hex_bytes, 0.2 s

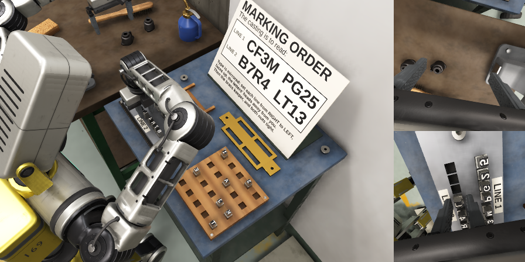R -175 868 619, 0 100 -1, 83 0 56, 25. L -283 749 890, 0 100 0, -83 0 -56, 110. Base. Camera 912, -2 85 53, 100 2 0

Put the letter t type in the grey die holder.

7FA7FF747800800800C66800800800800800800000800800800
